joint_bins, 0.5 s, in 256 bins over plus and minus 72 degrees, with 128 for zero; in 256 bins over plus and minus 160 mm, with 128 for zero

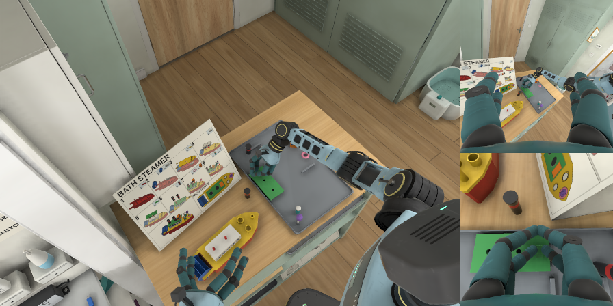R joints 22 31 2 48 69 -75 -4, 514 -381 42, 30 55 -78, 88 -48 0, 0, tips 19 -2 130, 19 7 131, -19 16 130, -19 -6 130. L joints 22 50 -8 131 -73 54 -97, 416 73 493, 25 -95 -18, -87 -30 38, 112, tips 19 66 131, 19 -66 131, -19 -66 131, -19 66 131. Torso joints 851. Base. Camera 254 215 1241, 28 -45 -85, -89 -45 -6

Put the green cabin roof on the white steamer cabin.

100 126 136 186 117 134 182 0 128 128 128 128 128 128 128 128 128 128 128 128 128 128 128 128 128 128 128 255 128 128 128 128 128 128 128 128 128 128 128 128 128 128 128 128
